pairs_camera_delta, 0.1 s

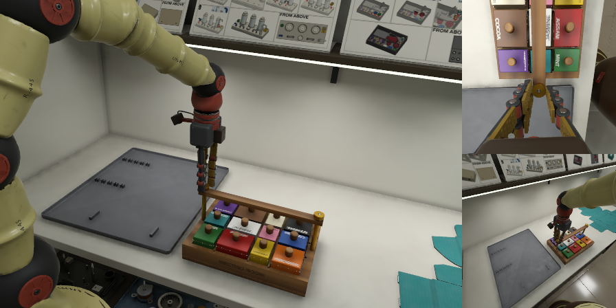R -71 74 979, -6 89 45, -31 41 -86, 23. Base. Camera 1545, 6 -89 -45

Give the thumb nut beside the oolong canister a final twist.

position x=+0 y=-1 z=+0 rotation rx=-0.1 ry=+0.0 rz=+0.0 grip=+14 | base forward=+0 left=+0 turn_left=+0.0
